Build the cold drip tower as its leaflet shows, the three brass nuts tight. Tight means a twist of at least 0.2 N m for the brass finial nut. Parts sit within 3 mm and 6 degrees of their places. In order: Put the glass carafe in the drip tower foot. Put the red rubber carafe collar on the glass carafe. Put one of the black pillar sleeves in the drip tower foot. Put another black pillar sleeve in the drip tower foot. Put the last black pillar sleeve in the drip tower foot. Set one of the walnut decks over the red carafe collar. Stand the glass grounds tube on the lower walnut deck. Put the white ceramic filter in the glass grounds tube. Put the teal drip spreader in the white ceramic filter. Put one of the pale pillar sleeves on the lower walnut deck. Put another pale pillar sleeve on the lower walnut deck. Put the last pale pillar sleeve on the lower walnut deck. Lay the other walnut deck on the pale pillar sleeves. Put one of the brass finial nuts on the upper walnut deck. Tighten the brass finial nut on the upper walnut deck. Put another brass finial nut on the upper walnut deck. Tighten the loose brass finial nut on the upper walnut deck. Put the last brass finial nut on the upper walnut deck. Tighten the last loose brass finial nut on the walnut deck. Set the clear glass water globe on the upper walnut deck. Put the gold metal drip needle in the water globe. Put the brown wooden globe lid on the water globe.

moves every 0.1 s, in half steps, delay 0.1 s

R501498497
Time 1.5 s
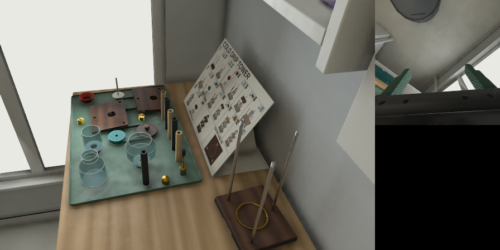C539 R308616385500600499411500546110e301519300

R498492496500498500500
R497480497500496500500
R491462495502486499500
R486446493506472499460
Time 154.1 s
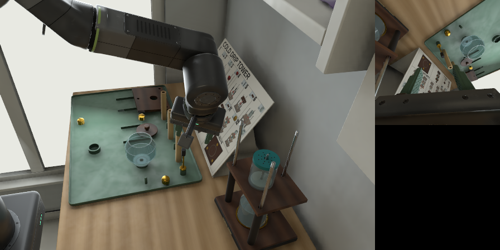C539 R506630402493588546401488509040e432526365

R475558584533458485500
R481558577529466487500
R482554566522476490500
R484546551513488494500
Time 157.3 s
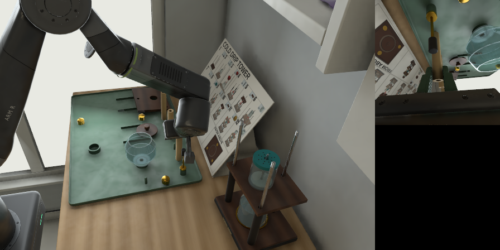C539 R499655432486577562402500478020e448539379

R503402497500508500500
R505384491500518500500
R506376484500530500500
R511376477500538500500
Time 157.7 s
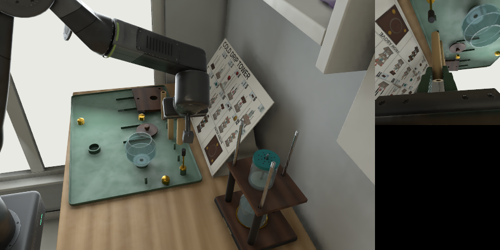C539 R500635432491577563401500486020e436530374

R521380473501544502500
R528382470501548502500
R532384463499550503500
R534390454499552503500
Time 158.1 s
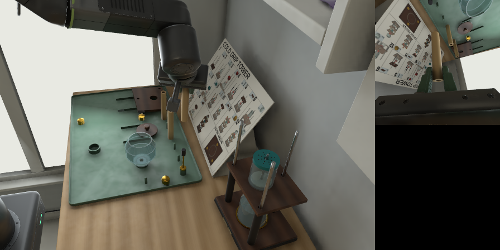C539 R505606425513577562402499522020e414519364

R542402443498554501500
R553412434497556499500
R563422427497556499500
R570434422499554498500
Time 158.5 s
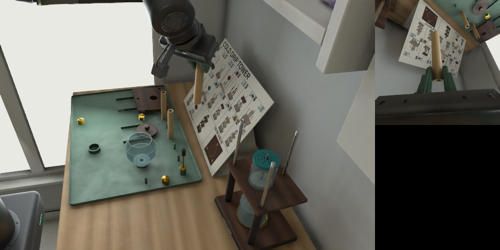C539 R514587414533578553416498555020e407517360

R572456423500546496500
R569476426500536496500
R562502438500524496500
R553520452499514498500
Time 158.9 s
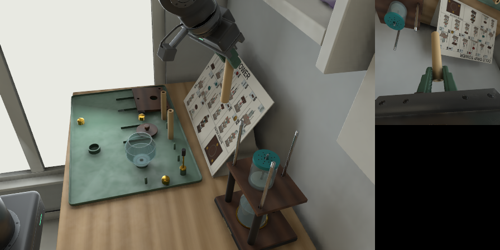C539 R531577396551577538441500581020e410518359

R533524467
R514518483499502498500
R501508493
R497502497
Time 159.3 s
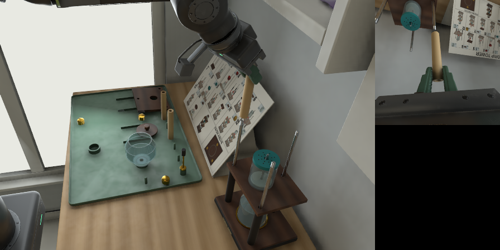C539 R537581390554577535445500583020e414519359

hold
hold
hold
R496502500
R493508499
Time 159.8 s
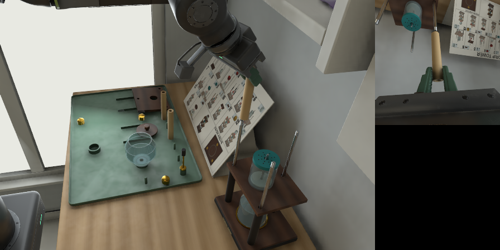C539 R537581390554577535445501583020e414519359

R495510498
R497508497
R497508499
R497508499
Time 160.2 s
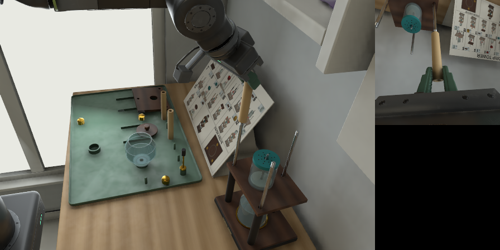C539 R536584389554577535445501583020e414519359

hold
R497500499
hold
hold
R496508500
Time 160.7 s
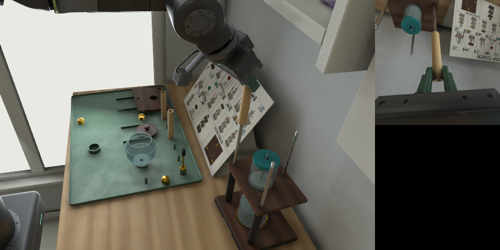C539 R536585389554577535445501583020e414519359

R496520500
R497538499
R497554497
R497574497
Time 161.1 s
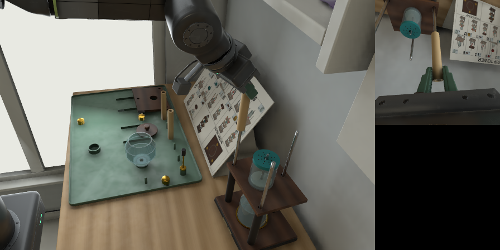C539 R536593389554577535445501583020e416519359

R497584497
R497584499
R497576499
R497564499
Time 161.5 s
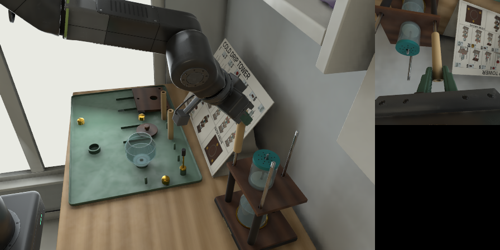C539 R536610389554576535445501583020e422522361

R495548498
R496530500
R496518500
hold
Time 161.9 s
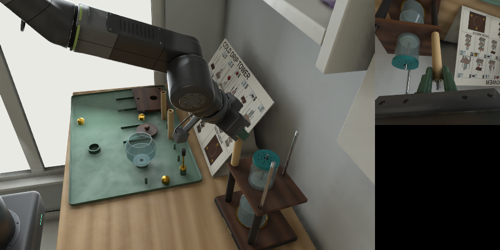C539 R536618389554577535445501583020e425523362

hold
R497498499
hold
R497498499501500502515
R497498499500500500512
hold
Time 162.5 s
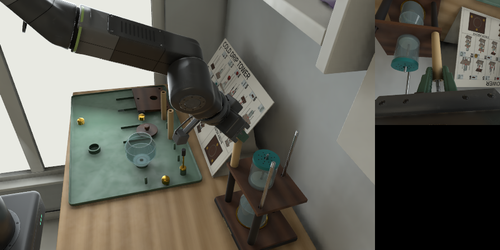C539 R536619389553577535445500583020e426523362

hold
hold
hold
R497498499
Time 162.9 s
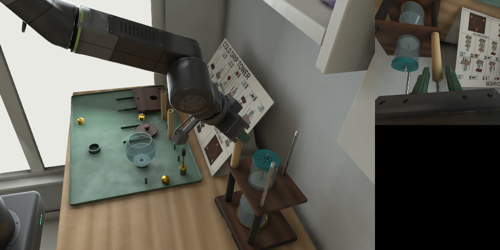C539 R536619389554577535445501583032e426523362

hold
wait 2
R489488494501500502500
R480476490
R465462485504504505500
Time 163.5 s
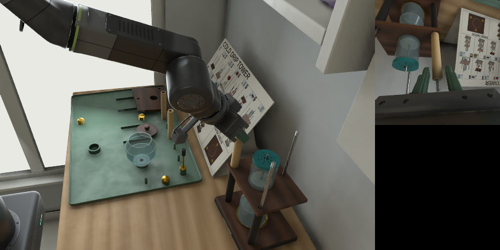C539 R535617389553577535445500583032e425523362

R455456488507506510500
R448452506510510517500
R446456531513514527500
R444460561518520538500
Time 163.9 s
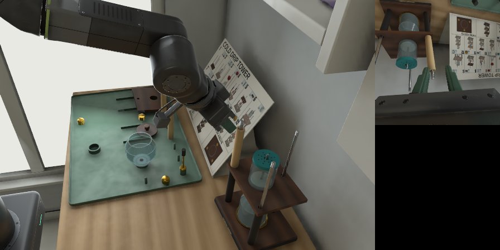C539 R525608389548580537450490586032e415519359

R443466581523526549500
R448482592522530556500
R457504597521532559500
R471526599520534563500
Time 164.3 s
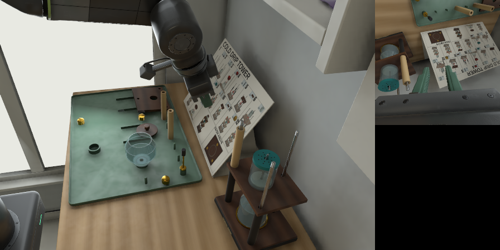C539 R514603406525587542478463590032e413519361

R482540599518534569504
R491556595516534572500
R493568589515532575500
R493574580512530578500
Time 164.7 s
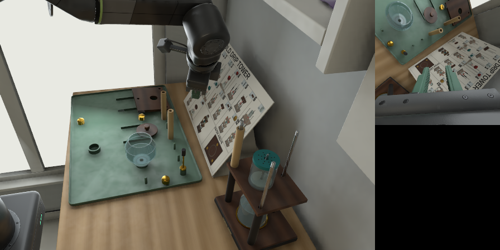C539 R510615429488585552529453583036e434529374

R492578570510528579500
R491586557507526576500
R487592548503522573500
R481596535502518565500
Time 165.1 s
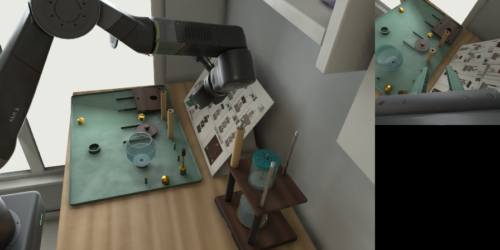C539 R508630441458569559562474574036e451542381

R479596525501514555500
R473582517502508537500
R469566514501504522500
R472544511
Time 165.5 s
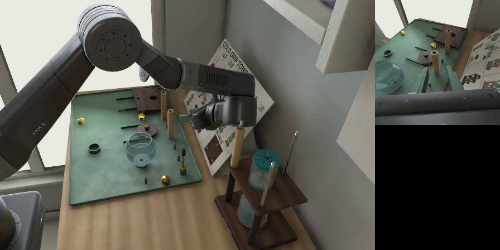C539 R502651447441550564573499568036e467561388

R483528506
R492512502500500500500
hold
R497498499
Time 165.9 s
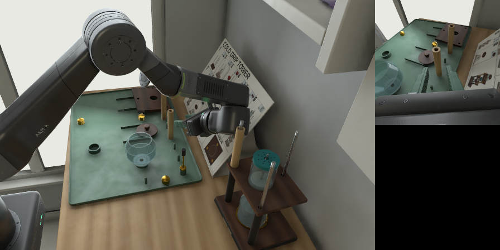C539 R500655448441549564574500568036e467563389

hold
hold
R494502505
R486510513
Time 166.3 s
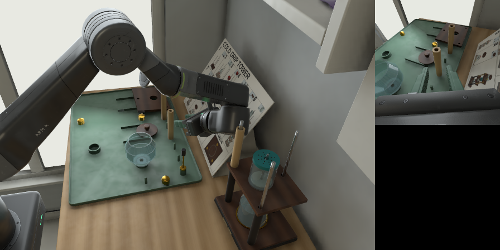C539 R500655448441549564574500568036e467563389

R474520525
R467526533
R464528536
R465528534
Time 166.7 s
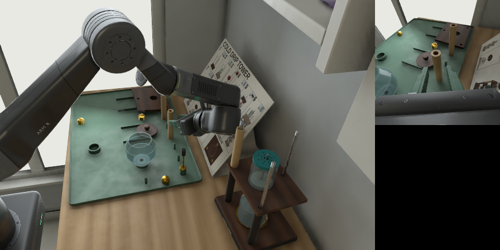C539 R495660454441549564574500568036e466564392

R472522526
R479512516
R490504507
hold
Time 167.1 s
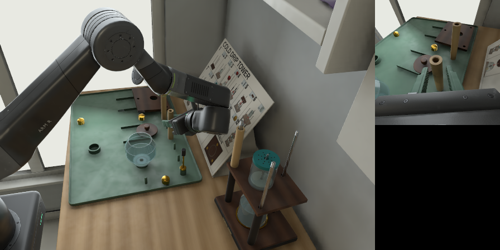C539 R489664460441549564574500568036e465565397

hold
R499498498500500500464
hold
hold
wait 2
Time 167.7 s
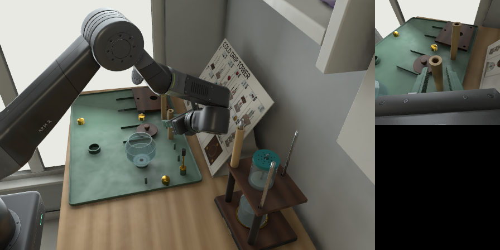C539 R490664460441549564574500568021e465565397

hold
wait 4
R498498496
hold
hold
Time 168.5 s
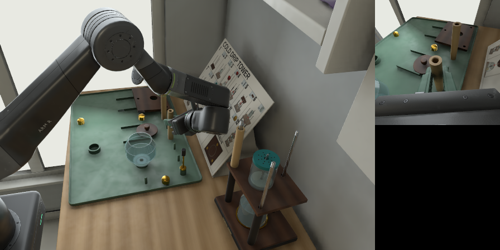C539 R490664459441549564574500568019e465565397

hold
R497484499
R497468499
R497446497499498498500
R498428496500496496500
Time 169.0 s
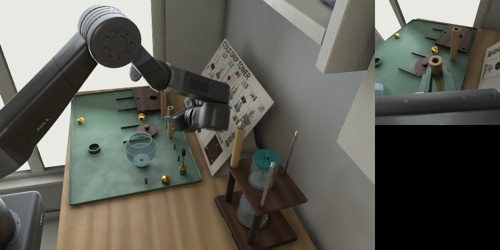C539 R489660460441550564574500568019e464563396

R502412490500490485500
R509404482498482472500
R520408467495468456500
R528418452493454446500
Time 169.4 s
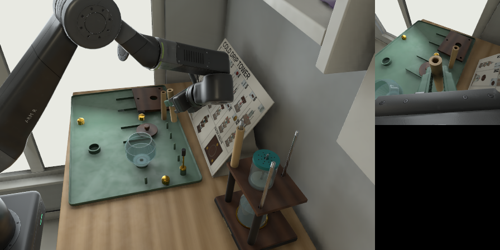C539 R491641457443559557565490575019e456552393

R536430444489444443500
R539440442486436445500
R540446440483430448500
R543450436481426454500
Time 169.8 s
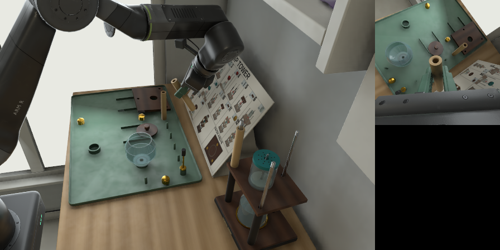C539 R501625443457587524513480597019e445542392

R545452435477424460500
R547454434473422466500
R548454436470420474500
R549456435468420479500
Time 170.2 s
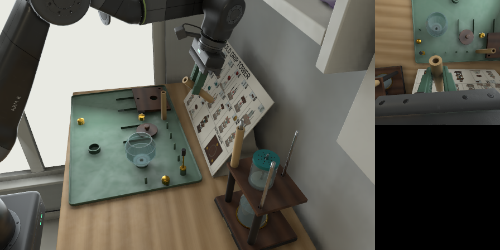C539 R510616432475597493461497592019e443542393

R554456435465420487500
R558452434464422493500
R561452432459424497500
R562452429458428500500
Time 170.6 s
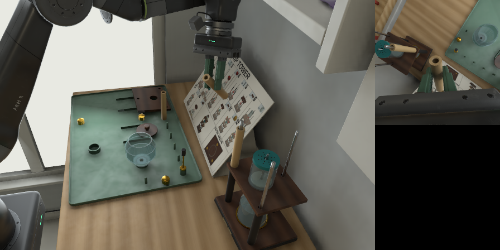C539 R522606418497592460418521554019e443543396

R566454428456430505500
R569452424454434510500
R576454425451438514500
R580454426449444515500
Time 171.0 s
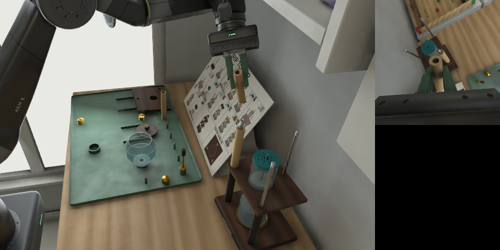C539 R538594402522573435403523493019e446545395

R585460426452450516500
R585466426457458516500
R579478433466470511500
R570488441477482506500
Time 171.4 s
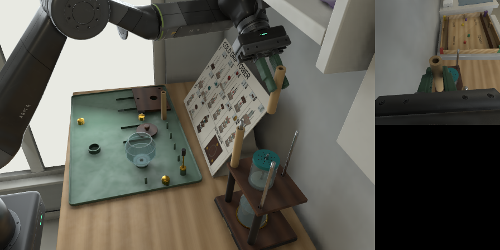C539 R554587388535555425408506462019e451547393

R553496453486490504500
R537502465493494503500
R520506477
R509508487
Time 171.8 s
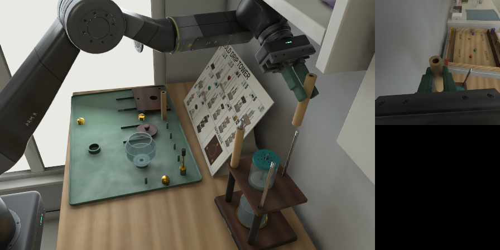C539 R565586380539550422411500455019e458552390

hold
hold
hold
R498502496
R497506497499500498500
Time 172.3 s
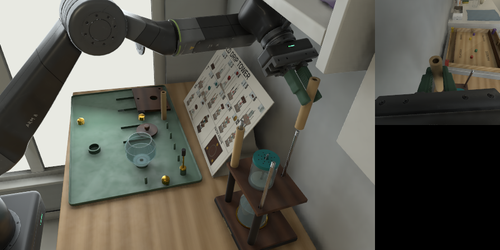C539 R566587379539550422411500455019e459553389

R497510499
R497510499
R497510499
R497508497
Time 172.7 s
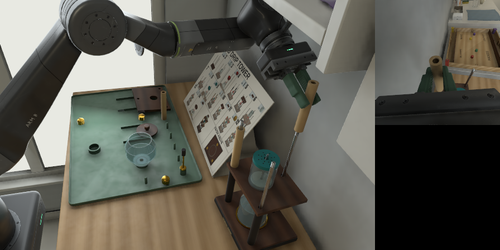C539 R566589379539549422411500455019e459553389

R497506499
hold
hold
hold
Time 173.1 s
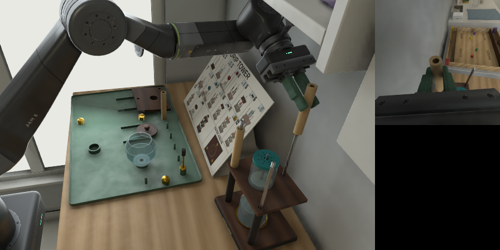C539 R566591379539549422411500455019e459553389

R497508497
R497518497
R497536499
R500556500
R500576500
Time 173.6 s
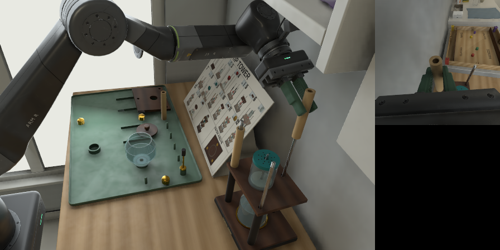C539 R565595379539549422411500455019e459553389

R497586499
R497584499
R497578499
R497562499
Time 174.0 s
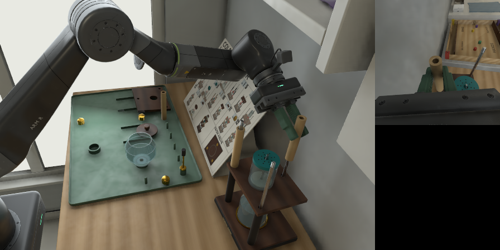C539 R566613379539549422411500455019e462558391

R497546499
R497530499
R497518499
R497506499
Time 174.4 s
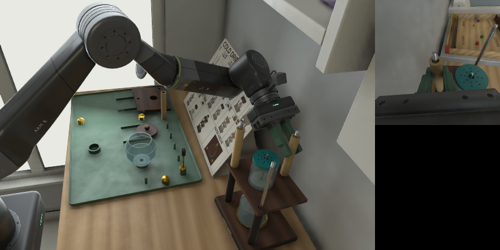C539 R566625379539549422411500455019e465561392

hold
hold
R497498499500500500514
hold
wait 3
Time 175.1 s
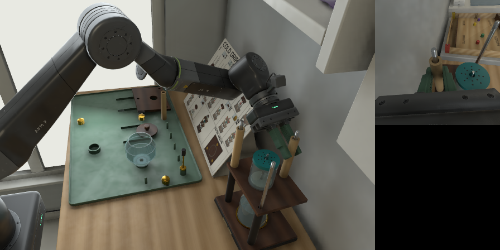C539 R565625379539549422411500455019e465561392

hold
hold
hold
R493494510
R487486524503500501500
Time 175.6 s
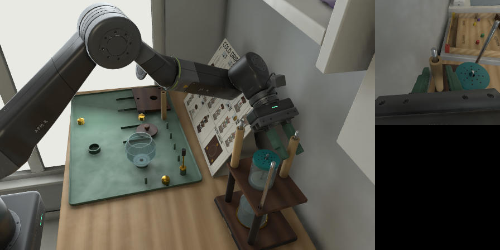C539 R565625379539549422411500455033e465561392

R473476547508500503500
R459470569515500509500
R445474587528500513500
R432486595541500521500
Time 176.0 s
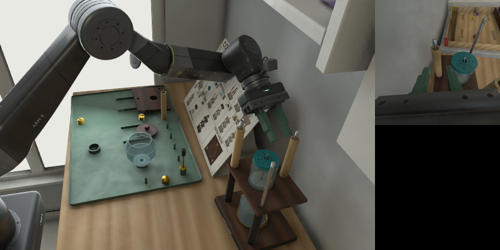C539 R557620394536560429411500455033e458557397

R424498599549500526500
R420510599555500528500
R418518595558500530500
R418522591559498532503
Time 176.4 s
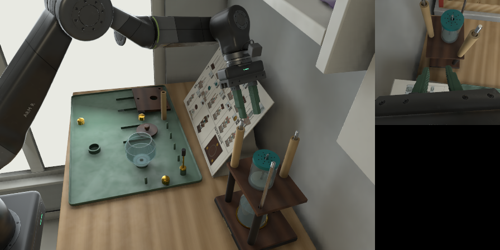C539 R540622416521588458411500455033e449549398

R420522590560498534500
R420522590561498536500
R420522590559496537500
R419522588559494537500
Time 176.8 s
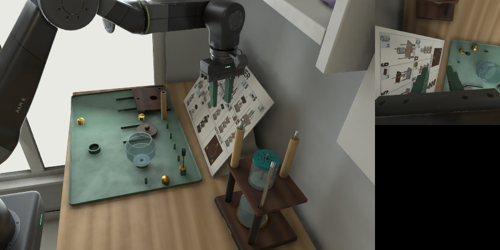C539 R526626433501600495412498453036e445545396

R419526586559494537500
R422530584558494535500
R427534585557494533500
R428540584556494531500
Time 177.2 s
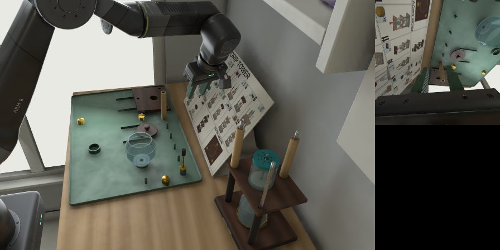C539 R507633455472588539416497446036e446544394

R433544579548494528500
R439546572539496522500
R447544562526498514500
R458538548515500509500
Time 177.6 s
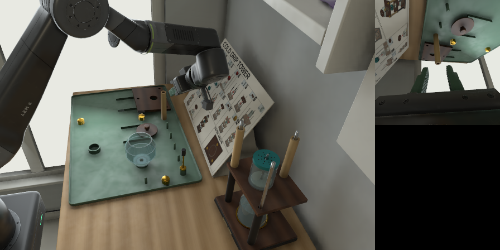C539 R494642472458568560418500443036e450550398

R473528532507500506500
R484518518
R492508506502500499500
hold
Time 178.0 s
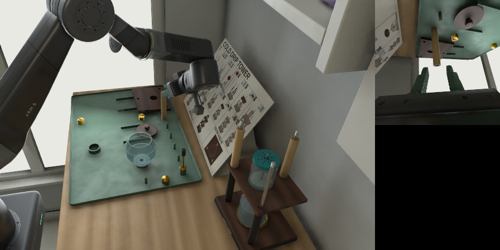C539 R490647477456565562418500443036e451552401

R498498496
hold
R497500499
R495504504
R492512510
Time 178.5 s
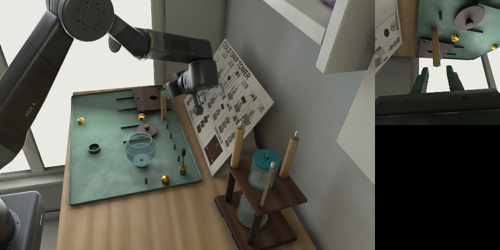C539 R490647477457565563418500443036e450552401

R487522519
R484532527
R479536532
R477532531
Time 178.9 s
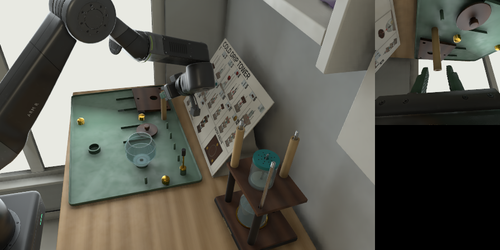C539 R487652481456565563418500443036e451555405

R481524522
R488514512
R494504505
hold
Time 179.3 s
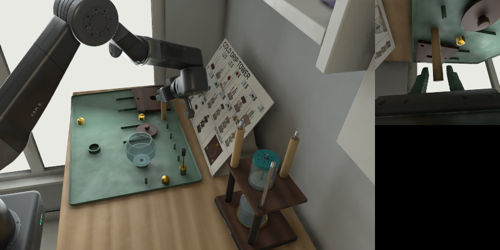C539 R483658487456565563418500443036e450558409

hold
R499498498500500500464
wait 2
R498498496
hold
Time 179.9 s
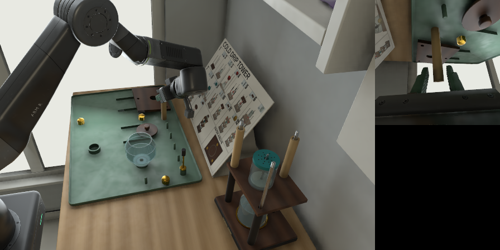C539 R483658487456565562418500443030e450559409

hold
hold
R499498498
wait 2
R498484496
R498466496
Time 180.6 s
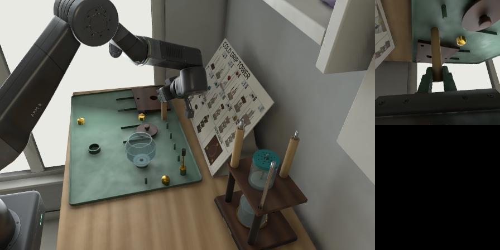C539 R483657487456565563418500443019e450558409

R498442496
R498422496500502500500
R503404488497506499500
R509394476497510497500
